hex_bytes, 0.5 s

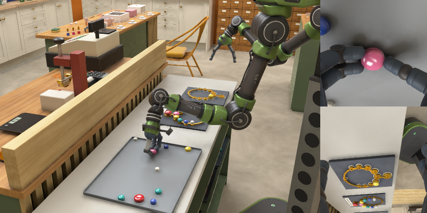R 391 616 2105, -8 97 -25, 95 0 -32, 126, tips 0 -75 146, 12 74 147, -12 74 147. L -32 780 1267, 0 100 2, -36 2 -93, 23, tips 0 21 129, 12 -19 130, -12 -20 130. Base. Camera 1608, 0 41 91, 100 0 0

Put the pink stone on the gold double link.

8008008008008008000008008008008008008008008008007BE4DC7BF8017FA79EEF6800800800800800800800800800800800800
